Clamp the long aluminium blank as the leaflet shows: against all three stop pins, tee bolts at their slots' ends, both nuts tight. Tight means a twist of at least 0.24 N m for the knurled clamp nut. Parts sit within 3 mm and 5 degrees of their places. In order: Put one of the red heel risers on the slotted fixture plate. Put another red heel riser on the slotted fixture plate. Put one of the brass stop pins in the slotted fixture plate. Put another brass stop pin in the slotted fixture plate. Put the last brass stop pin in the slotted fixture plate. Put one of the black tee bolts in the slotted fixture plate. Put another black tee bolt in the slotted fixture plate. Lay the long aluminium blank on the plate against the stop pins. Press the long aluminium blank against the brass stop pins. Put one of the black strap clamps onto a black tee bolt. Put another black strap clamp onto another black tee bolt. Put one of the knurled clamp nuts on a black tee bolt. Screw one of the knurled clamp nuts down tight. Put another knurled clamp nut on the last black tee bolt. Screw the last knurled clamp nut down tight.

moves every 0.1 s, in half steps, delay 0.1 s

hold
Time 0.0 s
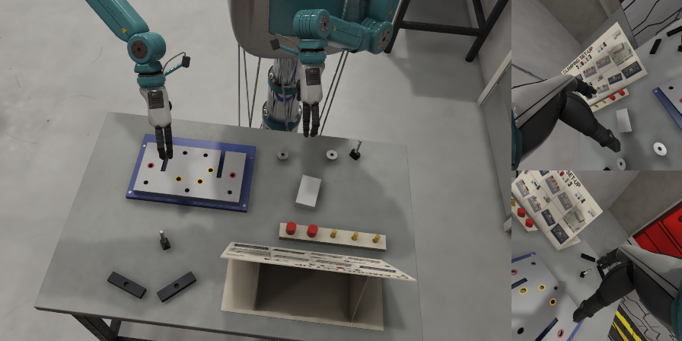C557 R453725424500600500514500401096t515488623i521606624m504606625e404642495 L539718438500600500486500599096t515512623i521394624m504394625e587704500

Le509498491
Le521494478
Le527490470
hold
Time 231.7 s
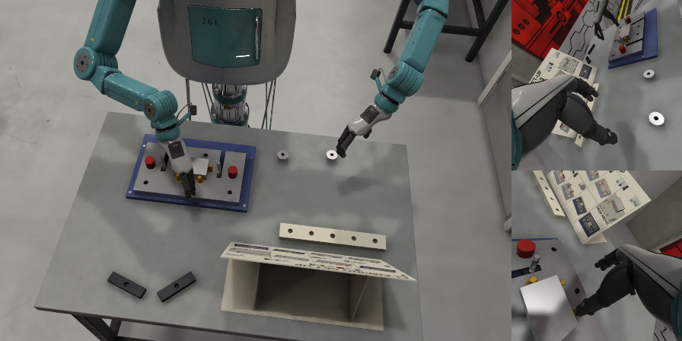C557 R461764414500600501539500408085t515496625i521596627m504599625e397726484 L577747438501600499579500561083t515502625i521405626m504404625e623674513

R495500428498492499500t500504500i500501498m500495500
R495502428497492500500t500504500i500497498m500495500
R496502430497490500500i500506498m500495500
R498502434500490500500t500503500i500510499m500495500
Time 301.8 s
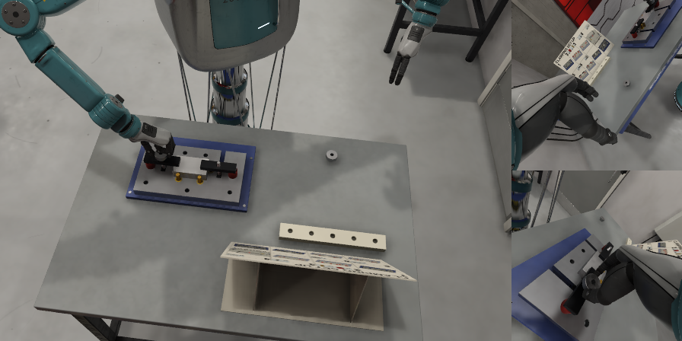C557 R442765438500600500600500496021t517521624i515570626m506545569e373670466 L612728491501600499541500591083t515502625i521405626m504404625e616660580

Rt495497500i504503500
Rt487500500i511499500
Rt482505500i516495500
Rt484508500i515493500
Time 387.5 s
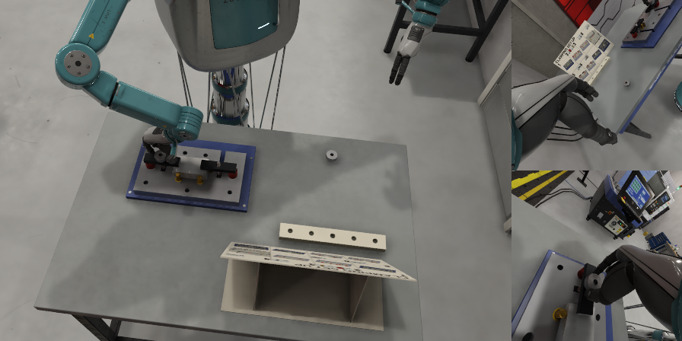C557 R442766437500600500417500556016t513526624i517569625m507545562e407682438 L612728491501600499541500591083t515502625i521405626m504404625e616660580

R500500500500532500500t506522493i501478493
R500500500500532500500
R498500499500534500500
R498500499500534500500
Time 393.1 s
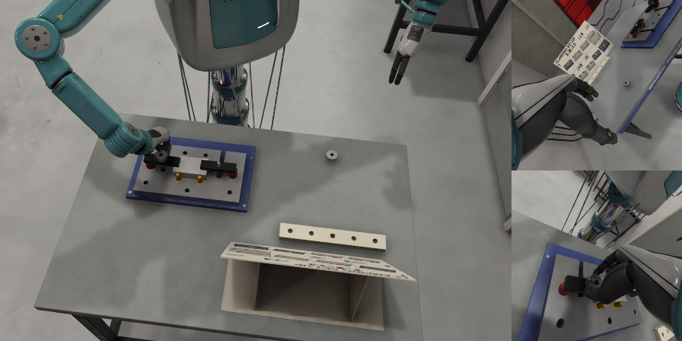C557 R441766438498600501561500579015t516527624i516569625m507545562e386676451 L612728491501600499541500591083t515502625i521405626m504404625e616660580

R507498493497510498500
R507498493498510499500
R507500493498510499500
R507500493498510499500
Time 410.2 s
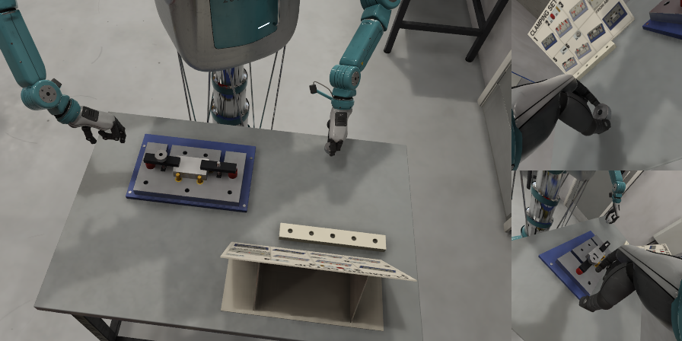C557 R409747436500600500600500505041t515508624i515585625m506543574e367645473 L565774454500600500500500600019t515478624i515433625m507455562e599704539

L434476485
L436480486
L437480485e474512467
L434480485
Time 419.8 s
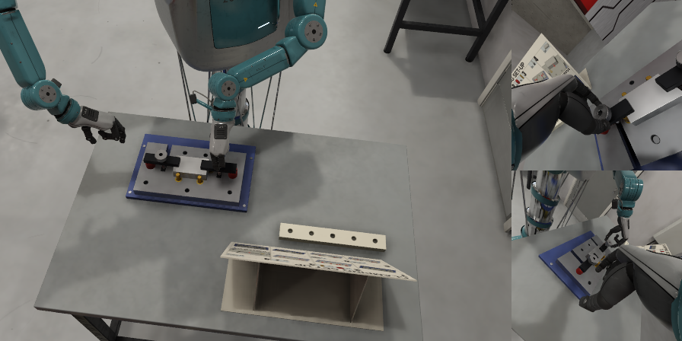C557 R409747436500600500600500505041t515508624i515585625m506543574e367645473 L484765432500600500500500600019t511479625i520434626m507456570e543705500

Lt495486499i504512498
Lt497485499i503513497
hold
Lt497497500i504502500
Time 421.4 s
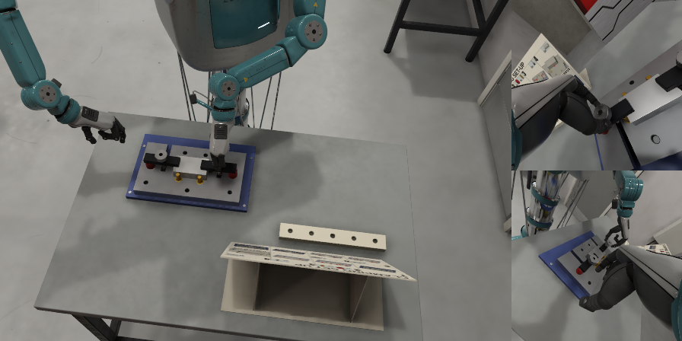C557 R409747436500600500600500505041t515508624i515585625m506543574e367645473 L484765432500600500500500600020t516479624i515433626m507456570e543705500

Lt496489499i504510498
Lt494488498i505511497
Lt494487498i506512497
Lt494486498i505513497
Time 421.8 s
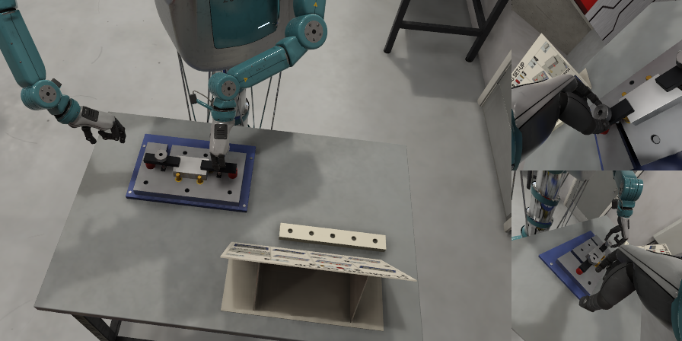C557 R409747436500600500600500505041t515508624i515585625m506543574e367645473 L484765432500600500500500600019t510478625i521434626m507455570e543705500

Lt496485499i504513497
Lt498485499i502513497
Lt496495500i504504500
Lt496499500i504500500
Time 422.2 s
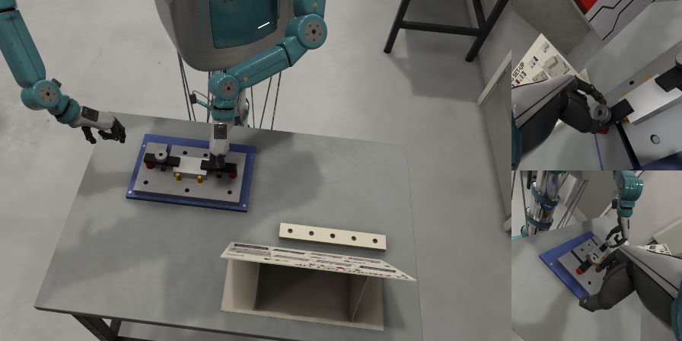C557 R409747436500600500600500505041t515508624i515585625m506543574e367645473 L483765432500600500500500600011t501474625i530439626m507455570e543705500

Lt495501500i503498500
Lt499503500i501496500
Lt506506500i494493500
Lt514508500i487492500
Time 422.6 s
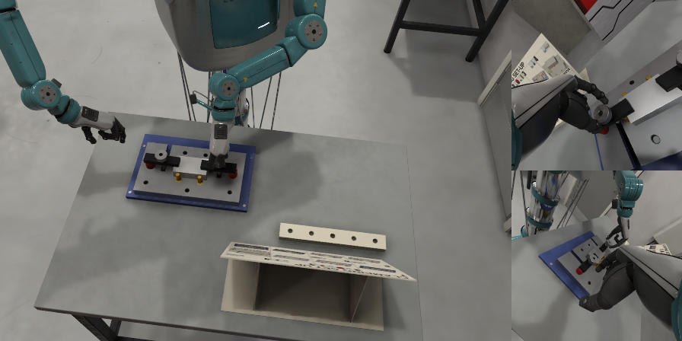C557 R409747436500600500600500505041t515508624i515585625m506543574e367645473 L484765432500600500500500600015t497476625i533436626m507455570e543705500

Lt518507500i483494500
Lt514502500i488498500
Lt507496499i494504499
Lt502490498i499510498
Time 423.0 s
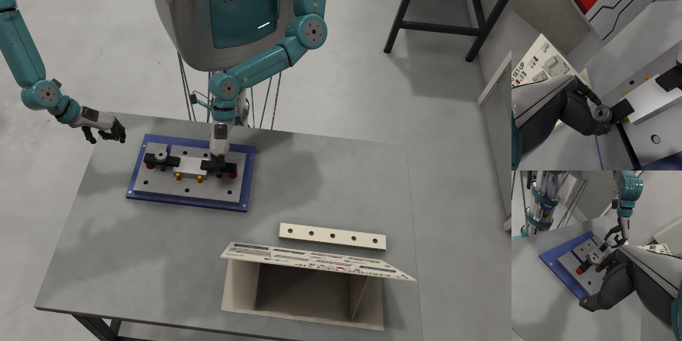C557 R409747436500600500600500505041t515508624i515585625m506543574e367645473 L484765432500600500500500600025t516482625i516430626m507456570e543705500

Lt501488498i501512498
Lt498490498i501510498
L500500500t497490498i502510498
Lt496490499i504510498
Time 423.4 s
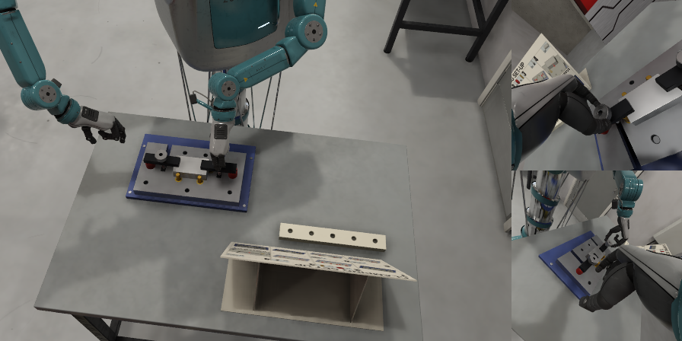C557 R409747436500600500600500505041t515508624i515585625m506543574e367645473 L484765432500600500500500600019t515479624i515434626m507456570e543705500

Lt495489499i506510498
Lt494488499i506511498
Lt494487498i506512497
Lt495486498i504513497
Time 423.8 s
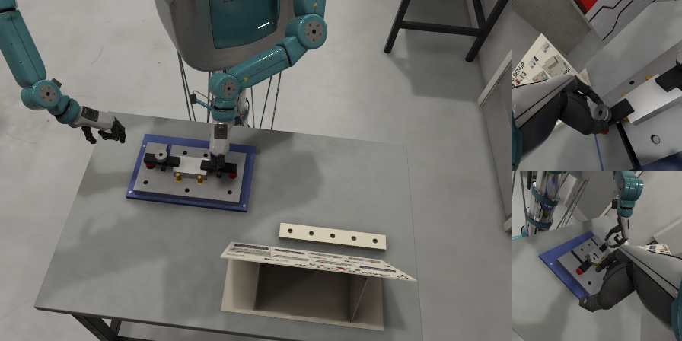C557 R409747436500600500600500505041t515508624i515585625m506543574e367645473 L484765432500600500500500600017t507477625i524436626m507455570e543705500

Lt497485499i502513497
Lt499486499
Lt496497500i503501500
Lt495501500i504498500
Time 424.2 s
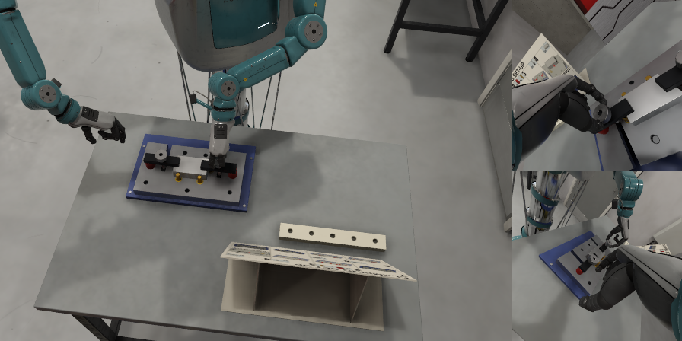C557 R409747436500600500600500505041t515508624i515585625m506543574e367645473 L483765432500600500500500600011t499473625i531439626m507455570e543705500

Lt497502500i504497500
Lt503505500i498494500
Lt511508500i490492500
Lt517508500i483493500
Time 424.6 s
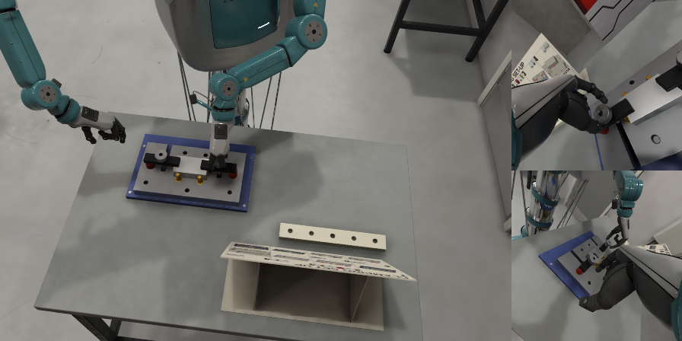C557 R409747436500600500600500505041t515508624i515585625m506543574e367645473 L484765432500600500500500600019t501478625i529433626m507455570e543705500

Lt516505500i485496500
Lt510499499i491502499
Lt504492499i498508499
Lt501488498i501512498
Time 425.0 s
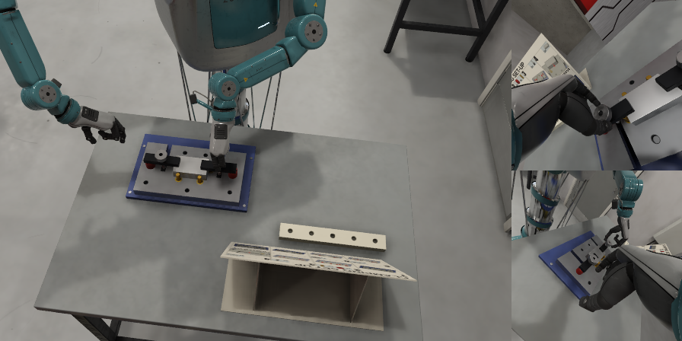C557 R409747436500600500600500505041t515508624i515585625m506543574e367645473 L484765432500600500500500600021t517480624i515432625m507456570e543705500

Lt498489499i502511499
Li502510498
Lt496490499i503510498
Lt495489498i504510497
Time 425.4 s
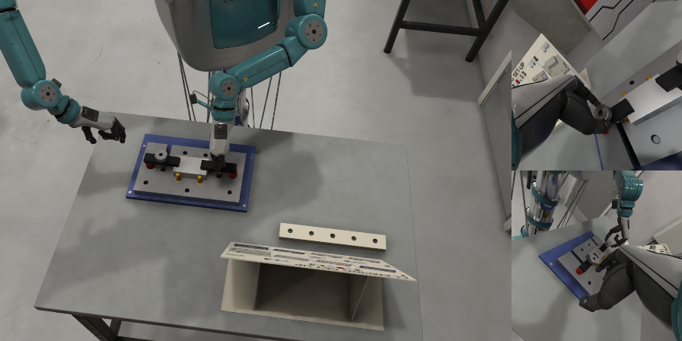C557 R409747436500600500600500505041t515508624i515585625m506543574e367645473 L484765432500600500500500600019t514479625i517434626m507456570e543705500

Lt494488498i505511497
Lt494487498i506512497
Lt495486499i505512498
Lt497485499i504513498
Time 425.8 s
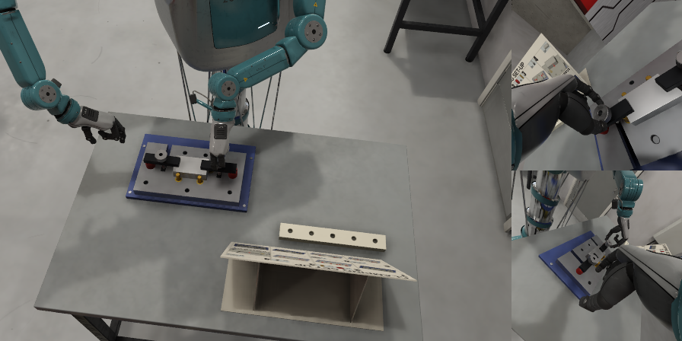C557 R409747436500600500600500505041t515508624i515585625m506543574e367645473 L483765432500600500500500600016t505477625i525437626m507455570e543705500

Lt499486499
Lt496496500i504503500
Lt496500500i504499500
Lt496501500i504497500
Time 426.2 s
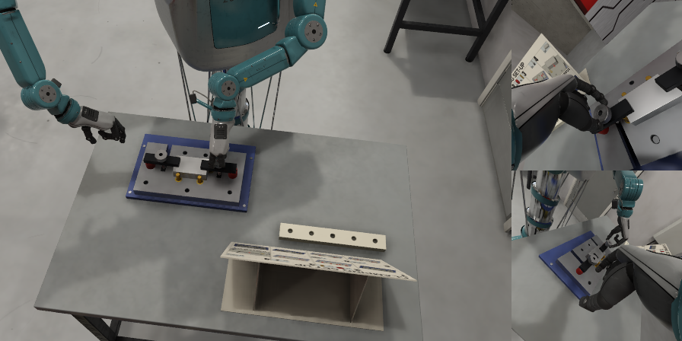C557 R409747436500600500600500505041t515508624i515585625m506543574e367645473 L484765432500600500500500600012t498474625i533439626m507455570e543705500

L500502500t500503500i500495500
Lt507507500i493493500
Lt515508500i485492500
Lt517507499i483495499
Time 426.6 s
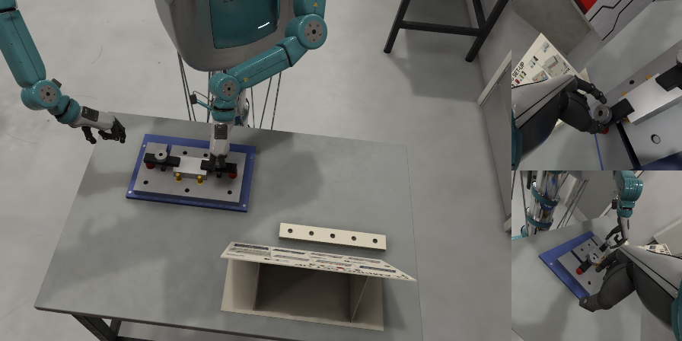C557 R409747436500600500600500505041t515508624i515585625m506543574e367645473 L484765432500600500500500600021t505480625i526431626m507455570e543705500

Lt513502499i489499499
Lt507495499i496506499
Lt502489499i500511499
Lt500488499i501512499
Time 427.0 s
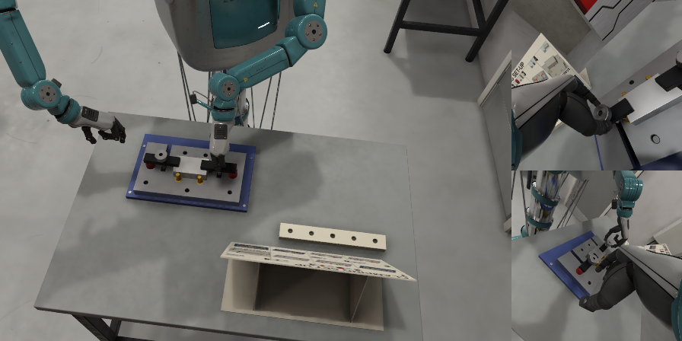C557 R409747436500600500600500505041t515508624i515585625m506543574e367645473 L484765432500600500500500600020t517480624i515433626m507456570e543705500

Lt497490499i501510498
Li503510497
Lt495489498i504510497
Lt495488498i506510497
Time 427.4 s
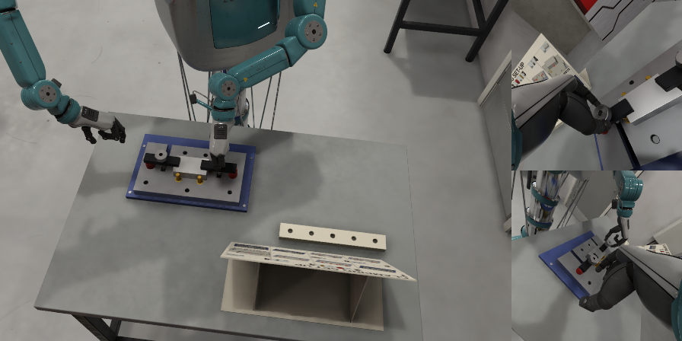C557 R409747436500600500600500505041t515508624i515585625m506543574e367645473 L484765432500600500500500600020t514480625i517434626m507455570e543705500

Lt494487498i506511497
Lt494486499i505512498
Lt495485499i504512498
Lt497485499i502513497
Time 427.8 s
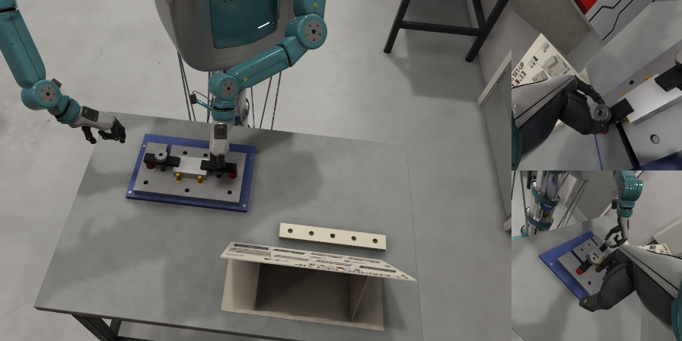C557 R409747436500600500600500505041t515508624i515585625m506543574e367645473 L483765432500600500500500600015t504477625i527437626m507455570e542705500

Lt500485499i500512497
Lt496498500i503500500
Lt495501500i504497500
Lt497502500i502496500
